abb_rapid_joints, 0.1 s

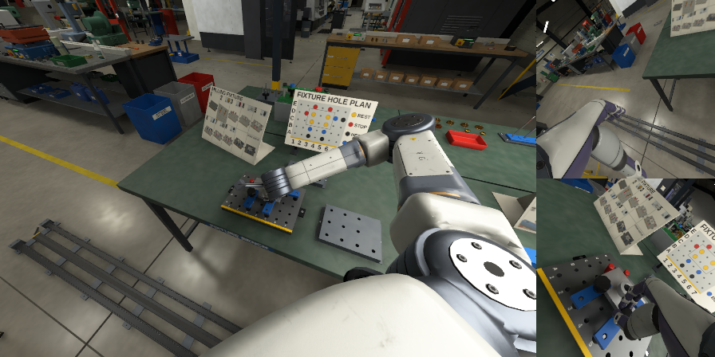R joints 84 54 -110 125 35 -82 110, 486 -232 953, 1 1 -100, 89 -45 0, 7, tips 29 41 120, 24 60 124, 5 66 125, -10 43 56, -22 42 51. L joints -7 75 45 119 81 -95 18, 414 465 1215, 0 0 -100, -100 0 0, 96, tips 15 12 123, 21 -106 124, 4 -106 125, -13 -107 122, -28 -104 102. Torso joints 780. Base. Head -28 47. Camera 123 -36 1491, 61 -32 -73, -47 -88 0
T_ROB_R: MoveAbsJ [84.1,53.9,-109.8,125.1,35.4,-82.0,110.0], vmax, fine, tool0;
T_ROB_R: g_MoveTo 7.4;
T_ROB_R: Set_thumb [29.0,41.0,119.8];
T_ROB_R: Set_index [23.5,60.5,124.3];
T_ROB_R: Set_middle [5.5,66.4,124.6];
T_ROB_R: Set_ring [-10.0,43.3,56.2];
T_ROB_R: Set_little [-21.8,41.6,51.0];
T_ROB_L: MoveAbsJ [-7.1,75.0,45.0,118.7,80.5,-95.0,17.7], vmax, fine, tool0;
T_ROB_L: g_MoveTo 96.0;
T_ROB_L: Set_thumb [15.0,12.0,123.1];
T_ROB_L: Set_index [21.1,-105.7,124.2];
T_ROB_L: Set_middle [4.0,-106.2,125.3];
T_ROB_L: Set_ring [-12.6,-106.9,121.5];
T_ROB_L: Set_little [-28.2,-104.4,102.2];
Set_torso [779.7];
Set_base [0.0,0.0,0.0];
Set_head [-27.8,46.6];

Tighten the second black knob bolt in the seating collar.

T_ROB_R: MoveAbsJ [84.1,54.3,-109.7,125.7,36.1,-82.7,110.3], vmax, fine, tool0;
T_ROB_R: g_MoveTo 26.6;
T_ROB_R: Set_thumb [14.7,22.8,124.4];
T_ROB_R: Set_index [24.6,66.0,125.4];
T_ROB_R: Set_middle [6.6,71.0,125.8];
T_ROB_R: Set_ring [-9.9,42.7,56.2];
T_ROB_R: Set_little [-21.4,41.4,51.2];
T_ROB_L: MoveAbsJ [-7.0,74.8,45.3,119.2,80.6,-95.5,17.9], vmax, fine, tool0;
Set_base [-0.1,-0.1,0.0];
